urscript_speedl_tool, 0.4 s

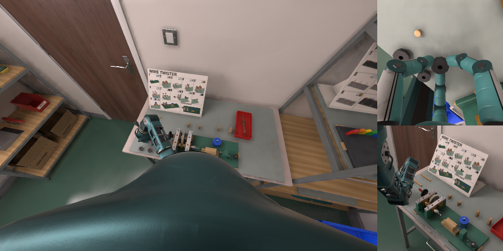R -260 780 328, 0 100 0, 98 0 21, 22, tips 0 -20 152, 17 10 151, -16 9 152. Base. Camera 831, 0 87 50, 100 0 0

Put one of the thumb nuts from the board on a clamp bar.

speedl(in_tool([-0.002, -0.001, -0.105, 0.00, 0.00, 0.00]), a=5)
rq_move(242)
set_thumb([0.000, 0.000, 0.000])
set_index([0.000, 0.000, 0.000])
set_middle([-0.002, 0.002, 0.002])
set_base([0.000, 0.000, 0.000])
